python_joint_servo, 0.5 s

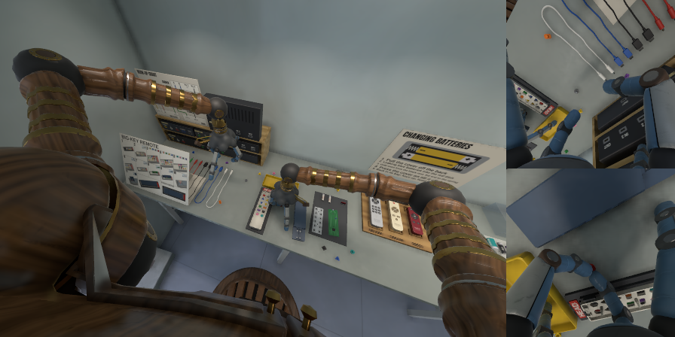R joints 23 71 -111 104 65 -75 -27, 538 25 13, 0 0 -100, -42 91 0, 1, tips 0 -10 163, 128 0 171, 0 10 163, -128 0 171. L joints 61 103 -115 113 93 -63 -42, 603 357 189, -1 0 -100, 1 100 0, 60, tips 0 40 171, 146 0 158, 0 -40 171, -147 0 157. Torso joints 400. Base. Head 20 52. Camera 107 28 838, 58 21 -79, 34 -94 0
right.servo_j([0.406, 1.238, -1.938, 1.818, 1.141, -1.316, -0.473])
right.gripper.move(0.001)
right.move_thumb(0.000, -0.010, 0.163)
right.move_index(0.128, 0.000, 0.171)
right.move_middle(0.000, 0.010, 0.163)
right.move_ring(-0.128, 0.000, 0.171)
left.servo_j([1.059, 1.801, -1.999, 1.979, 1.628, -1.097, -0.728])
left.gripper.move(0.060)
left.move_thumb(0.000, 0.040, 0.171)
left.move_index(0.146, 0.000, 0.158)
left.move_middle(0.000, -0.040, 0.171)
left.move_ring(-0.147, 0.000, 0.157)
torso.move(0.400)
base.move(0.000, 0.000, 0.000)
head.move(0.349, 0.900)

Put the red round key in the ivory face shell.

right.servo_j([0.411, 1.256, -1.915, 1.844, 1.161, -1.340, -0.468])
right.gripper.move(0.000)
right.move_thumb(0.000, -0.006, 0.160)
right.move_index(0.122, 0.000, 0.174)
right.move_middle(0.000, 0.006, 0.160)
right.move_ring(-0.121, 0.000, 0.174)
left.servo_j([1.059, 1.802, -1.997, 1.976, 1.625, -1.094, -0.723])
left.move_index(0.146, 0.000, 0.157)
left.move_middle(0.000, -0.039, 0.171)
left.move_ring(-0.158, 0.001, 0.142)
head.move(0.347, 0.900)
